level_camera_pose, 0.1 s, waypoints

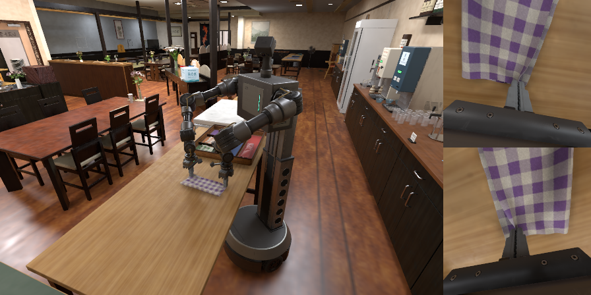R -196 819 1223, 0 100 0, -43 0 -90, 2. L 29 818 1114, 0 100 0, 43 0 90, 2. Base. Camera 841, 0 45 89, 100 0 0
R451705556500600500457500410002 L507705529500600500543500590002 B500500500

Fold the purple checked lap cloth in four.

R451705556500600501457501410008 L507705529500600500543500590006
